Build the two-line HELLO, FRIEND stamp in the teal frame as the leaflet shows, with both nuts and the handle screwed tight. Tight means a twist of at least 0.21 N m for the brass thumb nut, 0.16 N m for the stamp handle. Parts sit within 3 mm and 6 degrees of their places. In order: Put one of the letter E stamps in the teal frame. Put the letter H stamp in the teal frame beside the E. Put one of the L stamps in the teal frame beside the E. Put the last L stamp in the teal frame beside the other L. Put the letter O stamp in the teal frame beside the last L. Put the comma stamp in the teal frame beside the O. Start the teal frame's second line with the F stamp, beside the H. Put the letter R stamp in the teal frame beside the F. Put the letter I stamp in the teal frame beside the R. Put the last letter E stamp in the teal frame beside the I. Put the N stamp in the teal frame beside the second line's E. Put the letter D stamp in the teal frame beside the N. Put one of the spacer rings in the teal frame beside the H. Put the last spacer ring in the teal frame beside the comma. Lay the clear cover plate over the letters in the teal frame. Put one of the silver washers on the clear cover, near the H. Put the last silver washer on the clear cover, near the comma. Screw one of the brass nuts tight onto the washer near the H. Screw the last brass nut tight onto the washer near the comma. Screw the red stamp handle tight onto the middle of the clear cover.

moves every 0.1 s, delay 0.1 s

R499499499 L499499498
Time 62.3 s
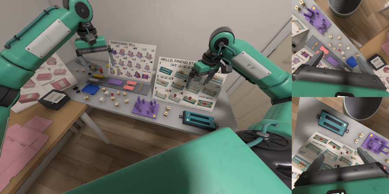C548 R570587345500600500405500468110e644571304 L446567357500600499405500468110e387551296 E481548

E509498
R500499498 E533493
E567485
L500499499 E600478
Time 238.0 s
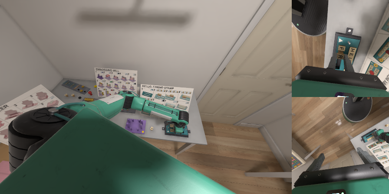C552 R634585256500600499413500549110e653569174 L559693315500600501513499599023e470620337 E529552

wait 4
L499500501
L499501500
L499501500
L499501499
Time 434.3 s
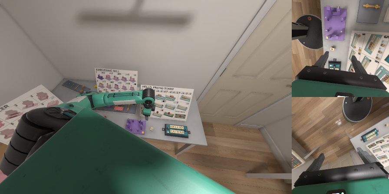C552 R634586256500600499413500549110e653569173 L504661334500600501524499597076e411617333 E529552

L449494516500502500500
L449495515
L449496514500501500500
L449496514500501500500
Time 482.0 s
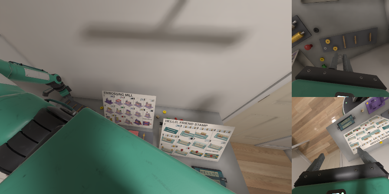C552 R634586257500600499413500549110e654570174 L348662371500600500432500574017e363538310 E529552

hold
hold
hold
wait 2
B497495500
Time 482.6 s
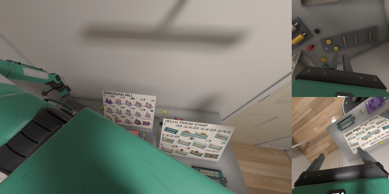C552 R634586257500600499413500549110e654570174 L349661371500600500434500575017e363537310 E529552

B491487500
B484478500
L502494495 B478470500
B472462501
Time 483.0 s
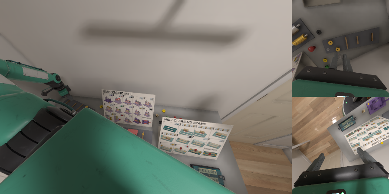C552 R635586256500600499413501549110e654569171 L349662370500600500434500575017e364536308 E529552

B467455501
B464450500
B462447500
B460446501
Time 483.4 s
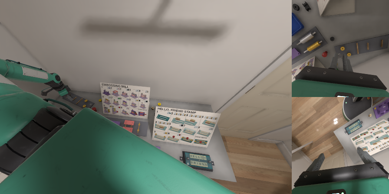C552 R634586256500600499413501549110e655569170 L349661371500600500434500575017e365537307 E529552

B460445501
B461446500
B463449500
R501500499 B466453501
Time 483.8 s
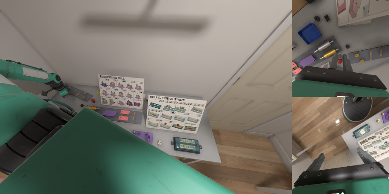C552 R634586257500600499413500549110e654570174 L349661371500600500434500575017e363537310 E529552

B470459501
B475466500
B482475500
B488484500
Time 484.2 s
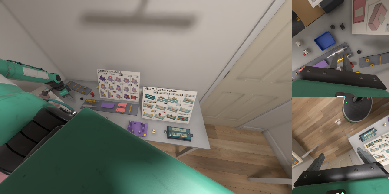C552 R634586257500600500413500549110e653570175 L349661372500600500434499575017e362537311 E529552

B495493500
hold
hold
hold
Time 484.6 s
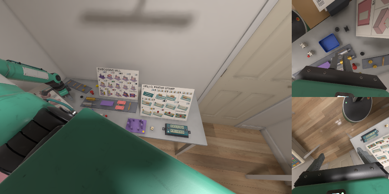C552 R634586257500600500413500549110e653570175 L349661371500600500434500575017e363537311 E529552

hold
hold
hold
hold
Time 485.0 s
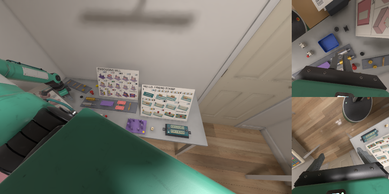C552 R634586256500600499413500549110e653569174 L349661371500600500434500575017e363537310 E529552

hold
hold
hold
L508498496500501500500
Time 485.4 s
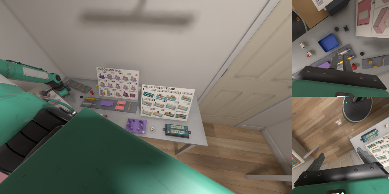C552 R634586256500600499413500549110e654570173 L349661371500600500434500575017e363537310 E529552

L518498494500502500500
L528498492500504500500
L536498490500505500500
L543497489500506500500
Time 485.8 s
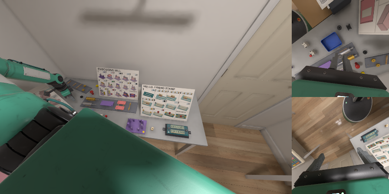C552 R634586256500600499413501549110e654570174 L356661369500600500437500577017e364535310 E529552

L546497487500506500500
L549497486500506499500
L549497486500507499500
L549497487500507500500e507493508
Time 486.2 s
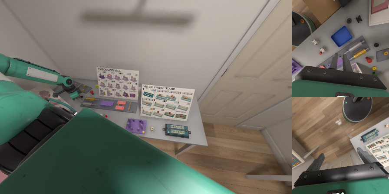C552 R634586256500600499413500549110e653570174 L375660364500600500444500583017e365529311 E529552

L549497487500507500500
L550497486500506499500
L550498486500506499500
L549499487500507500500
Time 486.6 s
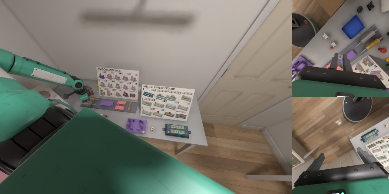C552 R634586256500600499413500549110e653570174 L395659359500600500452500588017e368527314 E529552

L549499487500507500500
L549499486500506499500
L548499485500506499500
L547499486500507500500
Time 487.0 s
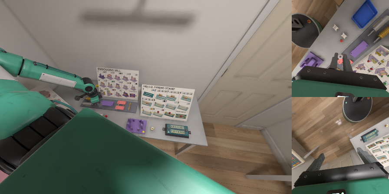C552 R634586256500600499413500549110e653569174 L417659353500600500461500592017e367535316 E529552

L547498487500507500500
L548498487500507500500
L548498487500506500500
L548498486500506500500
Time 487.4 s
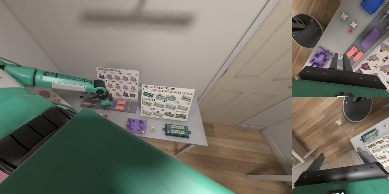C552 R634586256500600499413500549110e653569174 L437658348500600500470500596017e364555316 E529552

L549498486500507500500
L549500486500507500500
L548502486500507500500
L548503486501506500500
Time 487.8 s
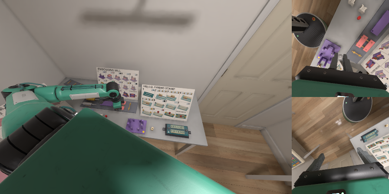C552 R634586256500600499413500549110e653570174 L458658342500600500480500598017e370588315 E529552

L549503485501506500500
L549502486500507500500
L547501488500507500500
L546503489500506499500
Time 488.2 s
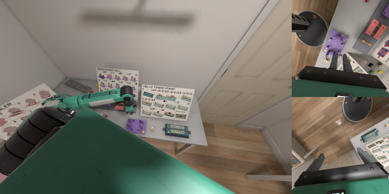C552 R634586256500600499413500549110e653569174 L478659336500600500489499599017e387611319 E529552

L546505489500506499500
L547505488500507500500
L547504488500506500500e549516515
L548506488500506499500e548509517
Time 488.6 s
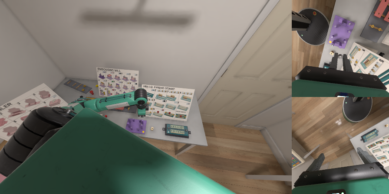C552 R634586256500600499413500549110e653569173 L501661331500600500500500600017e412626325 E529552

L548508488500505499500e548510512
L547510488500505499500
L545511489500504499500
L544514492500504500500
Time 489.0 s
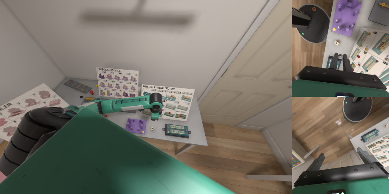C552 R634586256500600499413500549110e653569173 L519665327500600500507500600017e427629328 E529552

L542516493500503500500
L542517495500503499500
L541518494500503499500
L535519495
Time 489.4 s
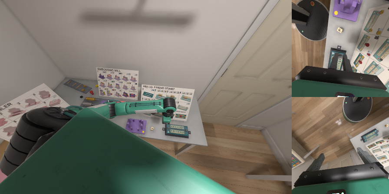C552 R634586256500600499413500549110e653569173 L540673323500600500512500599017e450634326 E529552

L526520495501501499500
L513520496
L503518497
L498514499
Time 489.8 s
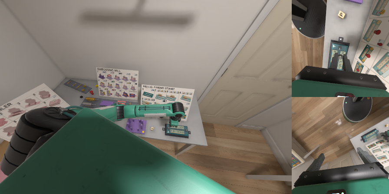C552 R634586256500600499413500549110e652569174 L549680322500600501514499599017e456635324 E529552

L498510500
L498507500
L498506499
L498505500
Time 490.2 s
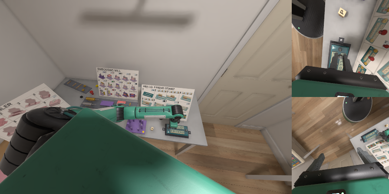C552 R634586256500600499413500549110e653569174 L549686321500600501514499599017e456636323 E529552

L498504500
hold
L499500499
hold
